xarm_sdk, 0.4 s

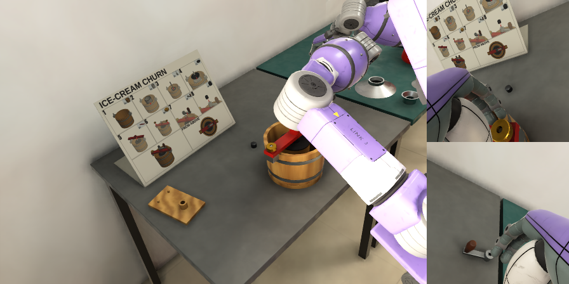R 661 -270 961, 0 0 -100, 97 -26 0, 47, tips 15 16 124, 24 77 125, 7 78 125, -10 40 66. L 523 -58 944, 0 0 -100, -85 -53 0, 34, tips 15 -22 124, 24 -71 125, 7 -72 125, -10 -40 66. Base. Camera -19 678 1557, 66 -44 -61, -64 -76 -14
right.set_servo_cartesian([661.0, -269.6, 960.6, -179.9, 0.0, 74.9])
right.set_gripper_position(414)
right.move_thumb(15.1, 15.7, 124.1)
right.move_index(24.1, 77.1, 125.0)
right.move_middle(6.6, 77.8, 125.2)
right.move_ring(-10.2, 40.1, 66.0)
left.set_servo_cartesian([522.9, -57.6, 943.6, -180.0, -0.2, -57.9])
left.set_gripper_position(304)
left.move_thumb(15.4, -21.9, 124.0)
left.move_index(24.0, -71.0, 125.3)
left.move_middle(6.7, -71.6, 125.0)
left.move_ring(-10.0, -40.3, 65.9)
base.move(0.0, 0.0, 0.0)

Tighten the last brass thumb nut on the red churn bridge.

right.set_servo_cartesian([660.9, -269.4, 960.7, -179.9, 0.0, 74.9])
right.set_gripper_position(415)
right.move_thumb(15.2, 15.8, 124.1)
right.move_index(24.1, 76.7, 124.9)
right.move_middle(6.6, 77.9, 125.2)
right.move_ring(-10.2, 40.1, 66.1)
left.set_servo_cartesian([523.1, -57.5, 943.3, -180.0, -0.2, -58.0])
left.set_gripper_position(206)
left.move_thumb(15.4, -27.9, 124.7)
left.move_index(23.8, -63.1, 126.0)
left.move_middle(6.5, -63.8, 125.8)
left.move_ring(-10.0, -40.3, 66.9)
base.move(0.2, 0.0, 0.0)
